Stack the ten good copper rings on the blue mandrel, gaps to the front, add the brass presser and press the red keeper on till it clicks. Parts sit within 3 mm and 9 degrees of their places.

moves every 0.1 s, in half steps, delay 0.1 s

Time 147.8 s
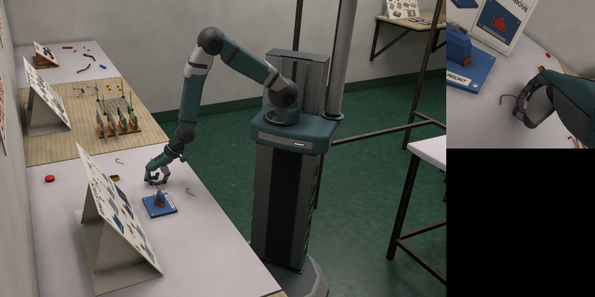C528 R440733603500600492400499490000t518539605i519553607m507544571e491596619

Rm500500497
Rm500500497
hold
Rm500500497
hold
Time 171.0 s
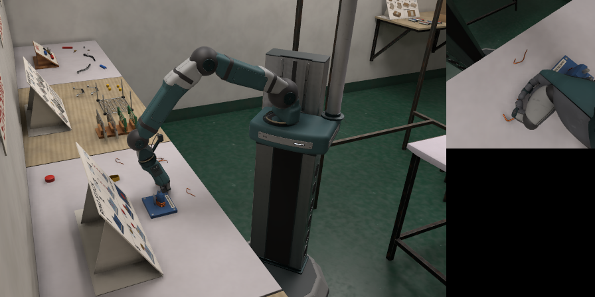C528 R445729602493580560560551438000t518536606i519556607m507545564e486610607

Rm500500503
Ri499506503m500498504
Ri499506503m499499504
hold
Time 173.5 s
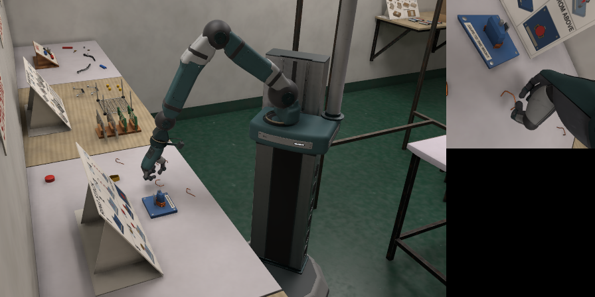C528 R440724607517594530420531448003t518534606i518560608m506544574e497590619

R495504514468558524500
R497508512468550521500
R497514510473542518500
R498524507480528513500
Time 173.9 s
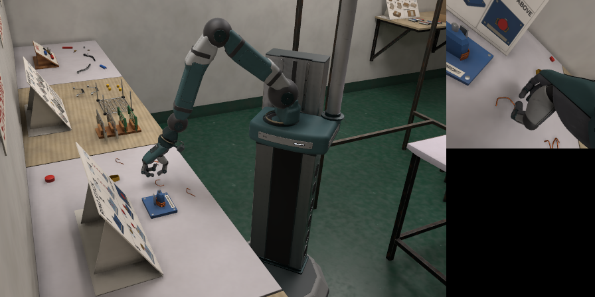C528 R439725608507600502402508481003t518534606i518560608m506544574e496590622

R498528504489516508500
R498520501495506504500
hold
hold
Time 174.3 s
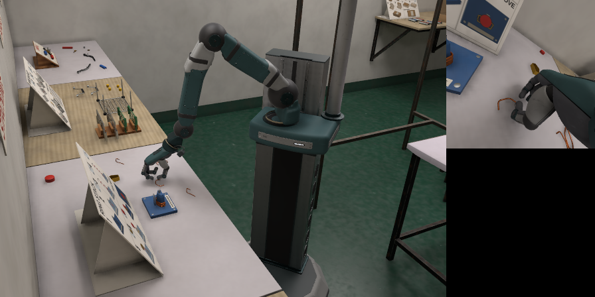C528 R438730609500600492400500495003t518534606i518560608m506544574e493594622

hold
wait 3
R500508500
R500516500
R500520500
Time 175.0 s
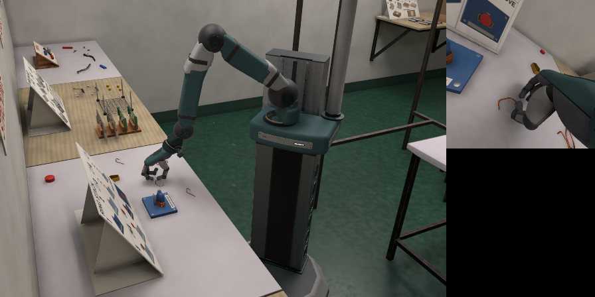C528 R438731609500600492400500495003t518534606i518560608m506544574e492594622

R502516499
hold
R503506500
Rt500503501i500496501
hold
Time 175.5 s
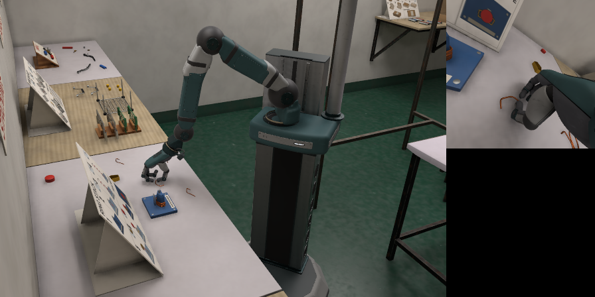C528 R438733609500600491400499495002t518534606i518560607m506544574e491596622

Ri500496501
Rt500502500i501495500
Rt500502500
Ri500496500
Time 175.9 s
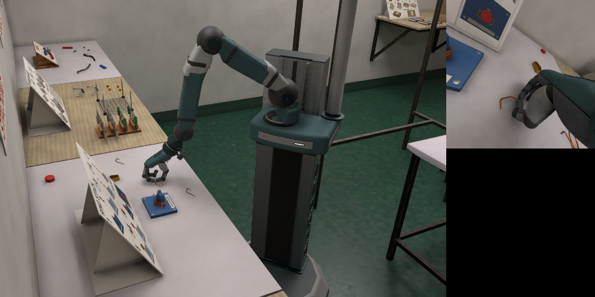C528 R438733609500600491400499495000t518538606i519555607m506544574e491596622

Rt500503501i500497501
hold
Rt501503498i501497498m500500499
Rt501508494i502491494m500500497
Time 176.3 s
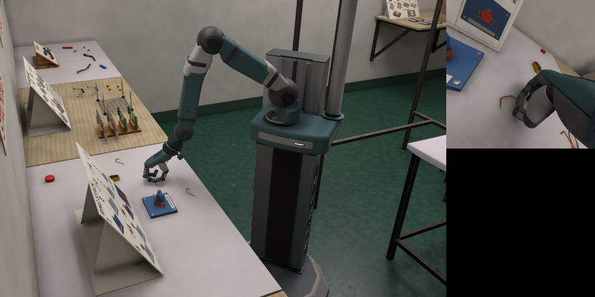C528 R438733609500600491400499495000t518539607i519552608m506544574e491596622

Rt502513491i503487491
Ri503488492m500500497
Ri503487492m500500497
Ri503488492m500500497
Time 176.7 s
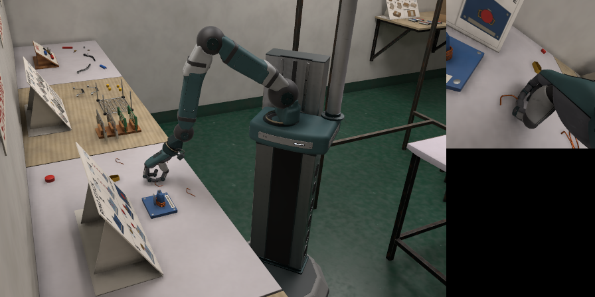C528 R438733608500600491400499495000t518539605i519552607m506544570e491596622

R503500500t501512493i502489493m500500497
R503492500t501511494m500500497
R501480502i502490493m500500497
R500468500t501510494m500500497
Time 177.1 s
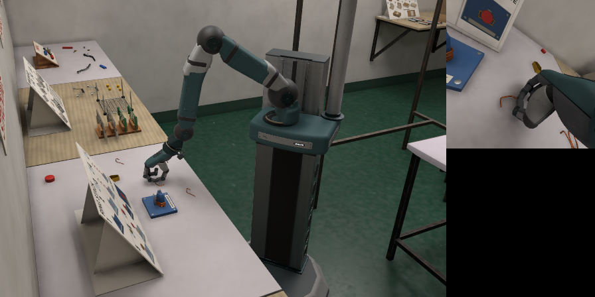C528 R438732608500600492400500495000t518540606i520552607m506544567e491596622

R501456494i501490494m500500497
R502446483497500502500m500501498
R507444460492498506500t501509495
R512448433488498507500
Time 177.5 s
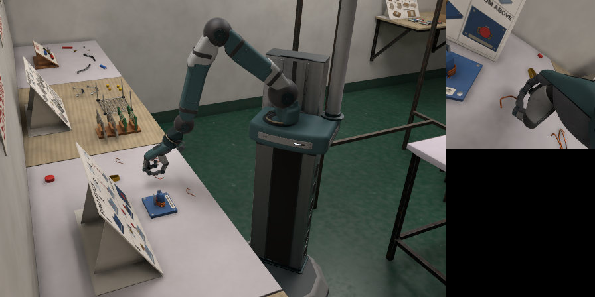C528 R438722606499599490400498495000t518539606i520552608m506545563e497589622

R516456412484496509500
R518462404482496509500
R518466401479496508500
R516468402479496508500
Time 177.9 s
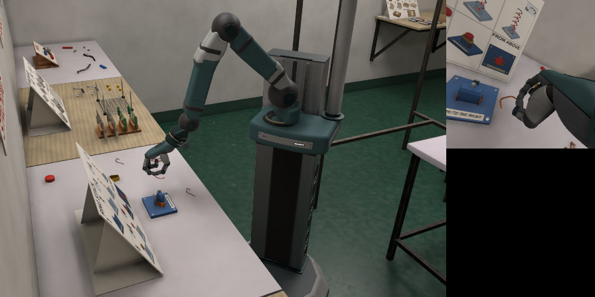C528 R441713589493598479401492493000t518539606i520552608m506545563e504584616

R515482414482496506500
R513496430485496504500
R509514456490498503500
R506526478
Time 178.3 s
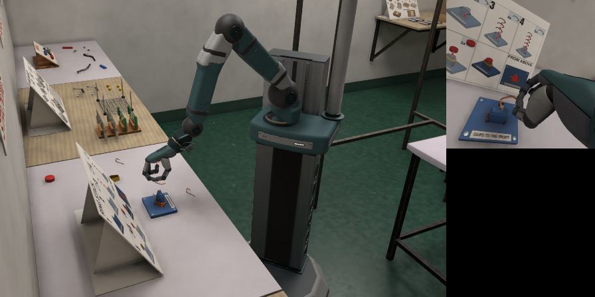C528 R444710573490594468401487492000t518539606i520552608m506545563e507583610

R504520492
hold
R502500499
hold
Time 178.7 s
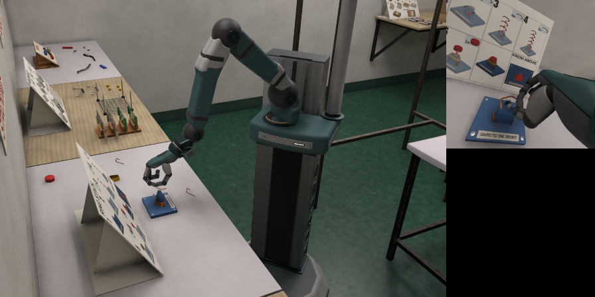C528 R444713571490594466401486492000t518539606i520552608m506545563e504586607

hold
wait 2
R500506500498504494500
R501512502493510488500
R501514502494514485500
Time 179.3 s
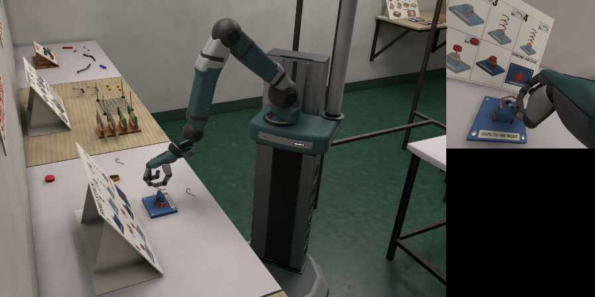C528 R444714571492593465401489494000t518539606i520552608m506545563e504587607

R501514502494512485500
R500512500496508491500
R500512500
R500510500
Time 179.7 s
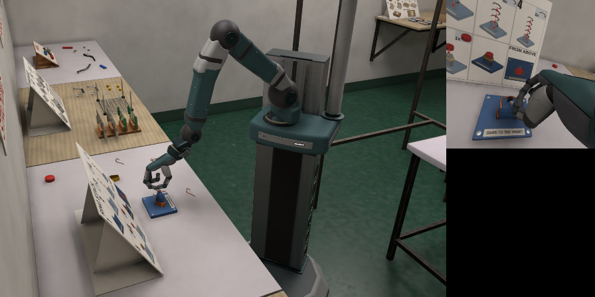C528 R445717571497592462400497501000t518539606i520552608m506545563e503588607

hold
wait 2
R498502501
Rt501507496i501492494
Rt500502499i500497499
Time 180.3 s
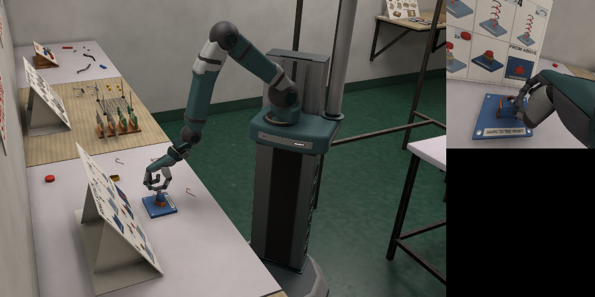C528 R445718571497592462400497501000t518539606i520552608m506545563e502589606

Rt500499500i501501500
Rt500497500i501503500
Rt500494500i500506500
R500500500t498482500i498518500m500499505
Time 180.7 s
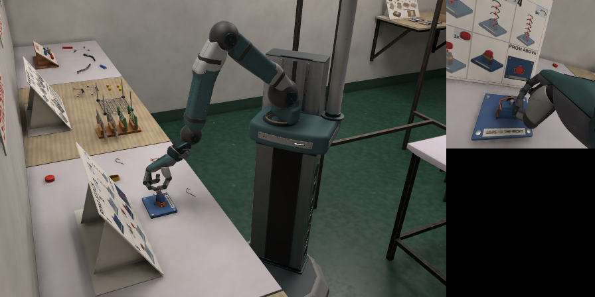C528 R444718571497592462400497501000t518539605i520553608m506545563e502589607

Rt498480501i498517500m500498507
Rt498482501i498512500m500498508
Rt499491500i498504500m500500506
Rt500502500
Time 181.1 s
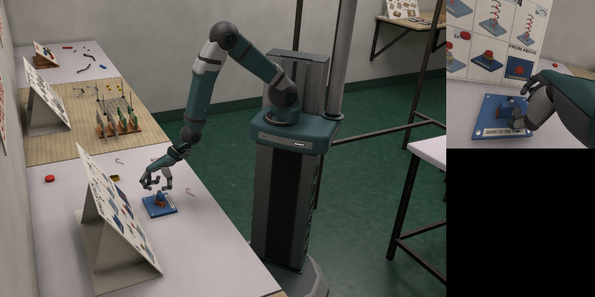C528 R444718571497592462400497501023t516519606i518570608m506543570e502589607

Rt501505500m500501502
hold
Rt500503500m500500501
hold
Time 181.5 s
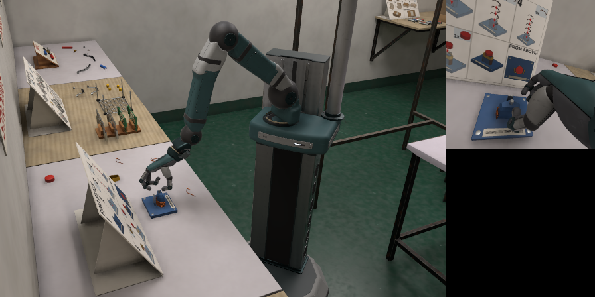C528 R444718571497592462400497501021t517521606i517571608m506544573e502589607

hold
hold
R500492500
R500486500t501505500i501494500
R501480502t501511500i501489500
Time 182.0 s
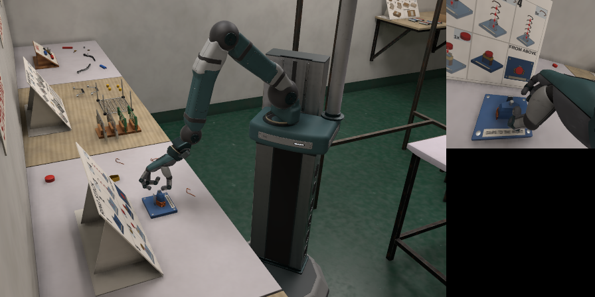C528 R444717571496592462400497501019t517523606i517571608m506544574e502588607

R501476502
R501470504500500500500t500501499i500498499
R500466510500500503500t500497500i500498500
R500470533498502511500t500498500
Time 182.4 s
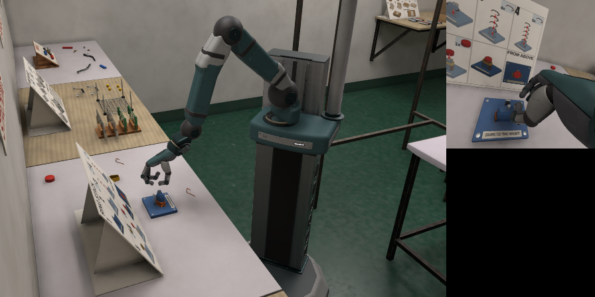C528 R444712572496592462400496502007t517531606i518562607m506544574e506585608

R498476557500506520500t500502500
R496484581499508528500t500504500
R496490594501512532500t500502499i500496498
R496498604505514529500t501506497i502492496m500500497
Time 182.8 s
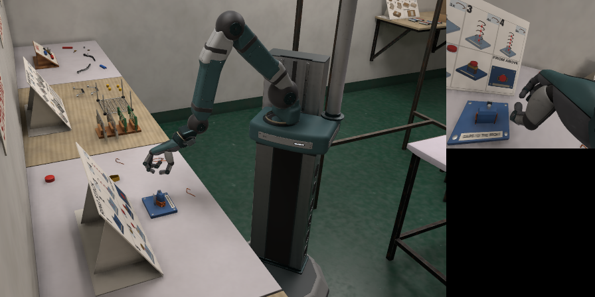C528 R444707584480590462402481506005t518532606i518560608m506544574e507582614

R495504609508516524500t500500499i500499500m499500500
R494512612512516516500t500503499i500498499m500500499
R493518613515516506500t500499502i499504502m500500502
R493522613516518498500
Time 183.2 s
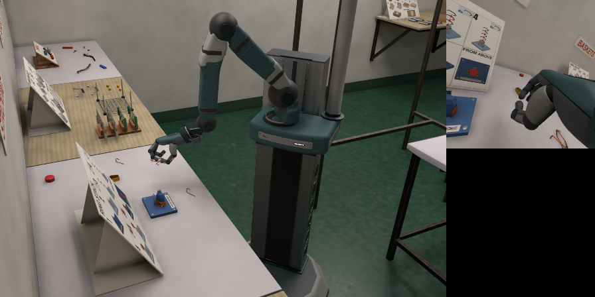C528 R442708606464588471407466514000t518535605i519556606m506543573e502584622

R494526612517518490500
R492532606516516481500
R490536600514514472500
R491538594512512466500i500501500
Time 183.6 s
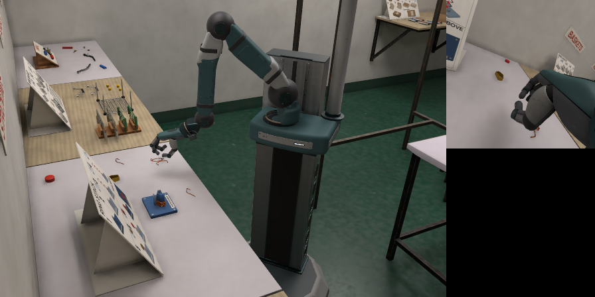C528 R441714628470594484406473522002t518534606i518559608m506544574e499586632

R493538590509512466500
R495536579506510468500
R495536566505506474500
R497536545502504483500
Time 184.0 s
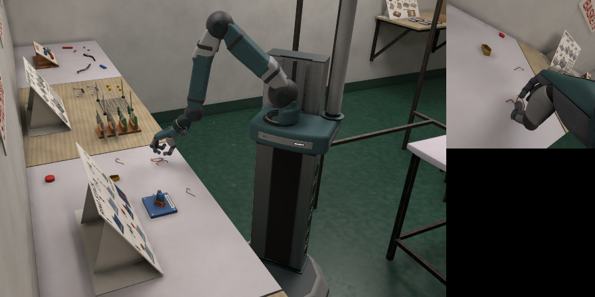C528 R440722645491599491404494528003t518534606i518560608m506544574e498587641

R499534526501502492500
R501522512
hold
R500500503500500500500
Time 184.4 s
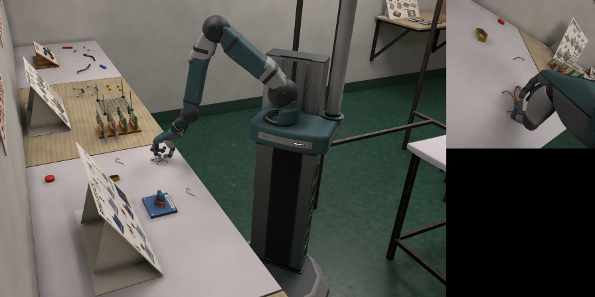C528 R440728649497600492404500529003t518534606i518560608m506544574e495591644

R501500502
hold
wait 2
R500510500
R500518500
